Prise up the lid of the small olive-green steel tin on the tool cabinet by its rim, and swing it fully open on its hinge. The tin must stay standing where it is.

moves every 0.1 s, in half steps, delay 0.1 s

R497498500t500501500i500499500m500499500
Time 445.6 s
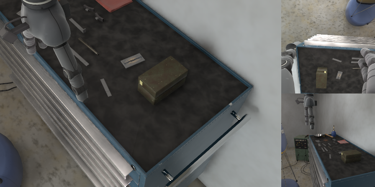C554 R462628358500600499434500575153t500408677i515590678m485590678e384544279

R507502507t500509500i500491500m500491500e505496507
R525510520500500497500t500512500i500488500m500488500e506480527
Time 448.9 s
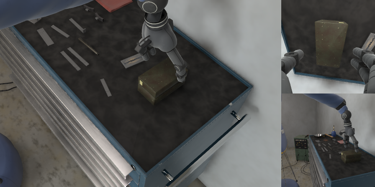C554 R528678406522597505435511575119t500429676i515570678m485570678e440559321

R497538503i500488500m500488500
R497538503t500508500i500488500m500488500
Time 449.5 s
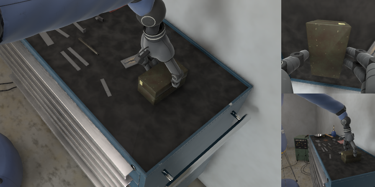C554 R528689407522597505435511575084t500443676i515549678m485549678e443563321

Rt500509500i500498500m500498500
Rt500499501i500497500m500497500
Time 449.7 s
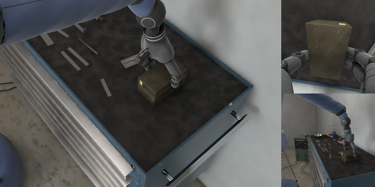C554 R528689407522597506435511575081t500446677i515549678m485549678e443563321

Rt500502500i500494499m500494499
Rt500506500i500491499m500492499
Ri500493499
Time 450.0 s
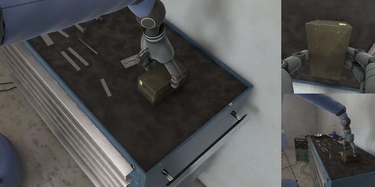C554 R528689407522597506435511575081t500444677i515548678m485547678e443563321

R500492497506500505500t500511499i500491499m500492499
R501488496513500512500
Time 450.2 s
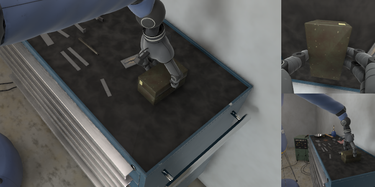C554 R528689407522597506435510575080t500445677i515547678m485546678e443564320

R504484493522500517500m500492499
R505482491527500521500i500491499m500491499
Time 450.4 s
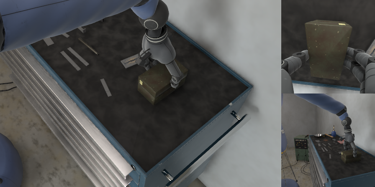C554 R529688406517598512435502576079t500445677i515547678m485546678e444568315

R508482488528500522500
R508484488527500524500
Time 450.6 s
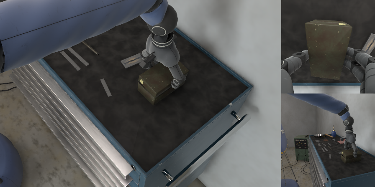C554 R529687406509597522435489575079t500445677i515547678m485546678e444573309

R508486488528500525500
R509488490528500525500
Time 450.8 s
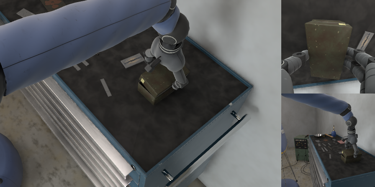C554 R530686405500595531436476573079t500445676i515547678m485546678e445578305

R508488488530500524500
R508490488528500522500
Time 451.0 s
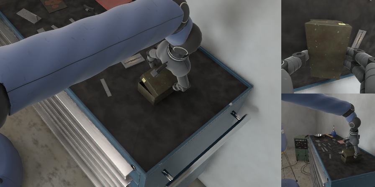C554 R531684404492591541439463570079t500445676i515547678m485546678e446583301

R509492487530500524500
R509492487527500524500
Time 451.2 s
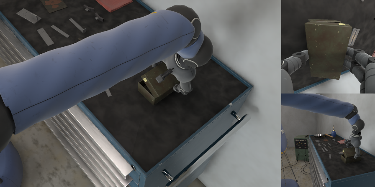C554 R532684403484585550443451566079t500445676i515547678m485546678e447589299

R508494488524500521500
R505496491518500516500
